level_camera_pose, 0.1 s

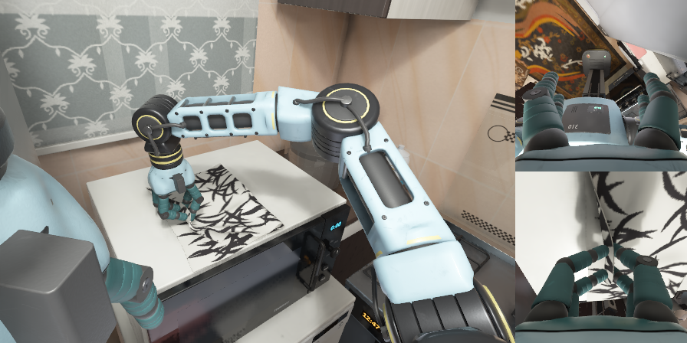R -135 426 499, 9 99 6, 80 -11 58, 0, tips 19 3 125, 19 17 133, -19 15 133, -19 3 122. L -82 175 51, 0 100 0, 16 0 99, 112, tips 19 66 131, 19 -66 131, -19 -66 131, -19 66 131. Camera 458, 4 53 85, 100 -7 0
R466606375509599506580489558000t500500500i500500500m500500500r500500500 L479544263500600500516500599112t500500500i500500500m500500500r500500500

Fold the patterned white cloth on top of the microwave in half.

R466606375509599506580489558002t500485506i500500498m500501499r500485507
